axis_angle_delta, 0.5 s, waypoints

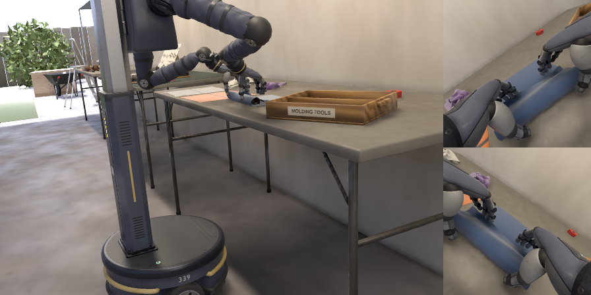R 432 -76 846, 12 20 -97, 98 15 15, 76, tips 15 2 124, 21 92 126, 4 92 125, -13 93 122, -28 94 108. L 434 50 847, 10 -21 -97, -97 20 -14, 76, tips 15 -2 125, 21 -92 126, 4 -92 125, -13 -93 122, -27 -90 109. Base. Camera -418 -1678 1086, 39 89 -25, 91 -42 -8

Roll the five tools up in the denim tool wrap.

right position: 0.0 0.0 -2.1; rotation: 0.16 0.99 -0.01 1.4; gripper: 6.9; thumb: 0.0 0.6 0.0; index: 0.0 -0.2 0.0; middle: 0.0 -0.2 0.0; ring: 0.0 -0.2 0.0; little: 0.0 -0.2 0.1
left position: 0.0 -0.1 -2.1; rotation: 0.04 1.00 -0.01 1.4; gripper: 7.0; thumb: 0.0 -0.5 0.0; index: 0.0 0.2 0.0; middle: 0.0 0.2 0.0; ring: 0.0 0.7 0.0; little: -0.1 0.3 0.1
base: 0.0 0.0 0.0
